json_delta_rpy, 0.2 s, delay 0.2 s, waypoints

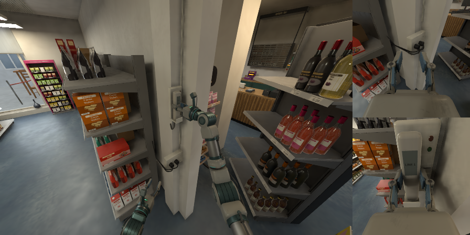R 734 -8 590, 79 61 -1, 61 -79 0, 39. L 495 123 211, 97 -24 -10, -25 -97 -6, 44. Base. Head 0 28. Camera 89 1 862, 88 0 -48, 0 -100 0

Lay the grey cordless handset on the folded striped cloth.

{"right": {"position": {"x": -12.2, "y": -8.7, "z": 44.3}, "rotation": {"roll": 0.1, "pitch": -0.2, "yaw": -0.1}, "grip": 0.31}, "left": {"position": {"x": -0.3, "y": -0.7, "z": 0.3}, "rotation": {"roll": 0.0, "pitch": -0.1, "yaw": -0.4}}, "base": {"forward": 0.6, "left": 0.5, "turn_left": 0.0}, "head": {"pan": 0.4, "tilt": 0.0}}
